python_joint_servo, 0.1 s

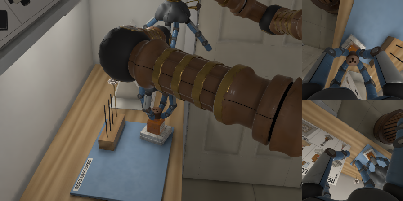R joints 76 72 -68 109 79 -116 -63, 579 -522 295, 0 0 -100, 0 100 0, 30, tips 0 -25 179, 146 0 158, 0 24 178, -146 0 158. L joints -16 91 -108 73 -84 73 165, 564 -317 123, 0 0 -100, 21 98 0, 37, tips 0 28 178, 28 0 179, 0 -28 178, -28 1 179. Torso joints 404. Camera 269 619 787, 27 -80 -53, -94 -33 2
right.servo_j([1.329, 1.262, -1.190, 1.901, 1.375, -2.019, -1.105])
right.gripper.move(0.030)
right.move_thumb(0.000, -0.025, 0.179)
right.move_index(0.146, 0.000, 0.158)
right.move_middle(0.000, 0.024, 0.178)
right.move_ring(-0.146, 0.000, 0.158)
left.servo_j([-0.275, 1.586, -1.886, 1.268, -1.460, 1.270, 2.885])
left.gripper.move(0.037)
left.move_thumb(0.000, 0.028, 0.178)
left.move_index(0.028, 0.000, 0.179)
left.move_middle(0.000, -0.028, 0.178)
left.move_ring(-0.028, 0.001, 0.179)
torso.move(0.404)

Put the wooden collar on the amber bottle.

right.move_thumb(0.000, -0.025, 0.178)
right.move_middle(0.000, 0.025, 0.178)
left.servo_j([-0.276, 1.585, -1.887, 1.268, -1.461, 1.269, 2.887])
left.gripper.move(0.022)
left.move_thumb(0.000, 0.019, 0.174)
left.move_index(0.012, 0.000, 0.171)
left.move_middle(0.000, -0.014, 0.172)
left.move_ring(-0.012, 0.001, 0.172)
